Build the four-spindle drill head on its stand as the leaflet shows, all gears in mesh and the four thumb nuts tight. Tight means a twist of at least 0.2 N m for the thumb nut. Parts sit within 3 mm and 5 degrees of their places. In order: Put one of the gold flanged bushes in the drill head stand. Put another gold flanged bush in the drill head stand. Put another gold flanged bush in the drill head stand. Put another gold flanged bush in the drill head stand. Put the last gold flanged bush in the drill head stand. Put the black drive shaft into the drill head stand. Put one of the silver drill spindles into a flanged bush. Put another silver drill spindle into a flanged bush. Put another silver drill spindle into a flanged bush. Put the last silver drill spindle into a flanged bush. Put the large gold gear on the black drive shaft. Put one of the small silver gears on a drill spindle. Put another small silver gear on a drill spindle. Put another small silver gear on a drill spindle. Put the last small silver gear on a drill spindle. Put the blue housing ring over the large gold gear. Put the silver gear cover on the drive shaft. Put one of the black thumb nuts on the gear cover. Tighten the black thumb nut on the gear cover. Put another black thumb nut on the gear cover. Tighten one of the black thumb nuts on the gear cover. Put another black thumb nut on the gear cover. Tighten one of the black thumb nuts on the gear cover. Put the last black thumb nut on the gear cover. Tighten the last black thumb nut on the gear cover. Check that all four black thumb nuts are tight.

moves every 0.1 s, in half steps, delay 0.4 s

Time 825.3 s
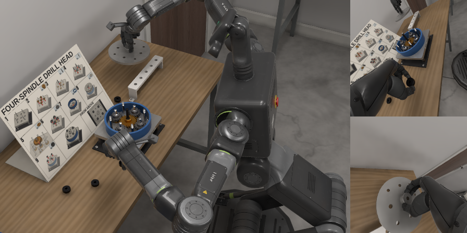C543 R451809675500600500464500593026t515527624i525568625m506569625r490543556l478542551e524754699 L455823534500600500530500405012t515472624i515435625m507455563r490458556l478458551e510787453

R517474446e485476468
R512476447498502501500e489466462
R511480446e489462457
R508486442500502500500e484468453
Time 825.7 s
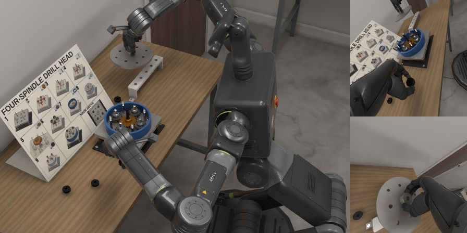C543 R454805664500600500466500594026t515527624i525568625m506569625r490543556l478542551e521750694 L455822534500600500530500405012t515472624i515435625m507455563r490458556l478458551e509787453

R504492444e476482454
R498494446499502498500e475488456
R498494443e481480450
R501494443498502501500e486472444
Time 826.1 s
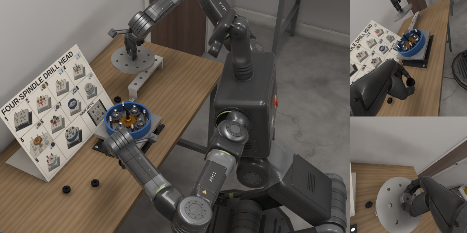C543 R456801652500600500467500595026t516527624i524568625m506569625r490543556l478542551e518743686 L455822534500600500530500405012t515472624i515435625m507455563r490458556l478458551e509787453

R501492443t503536484e484476445
R501492443500502500500e480488449
R503494442e478496450
R503496442500502500500e479498452 Lt499491498r500499499
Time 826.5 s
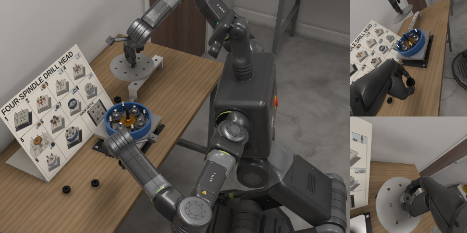C543 R456801640501600500469501595026t517527624i524568625m506569625r490543556l478542551e513740676 L454822534500600500530500405012t515472624i515435625m507455563r490458556l478458551e509787453

R501492443e481498450
R501492443e482498449
R501494443e482500449
R501494443498502501500e484502448 Lt502490498
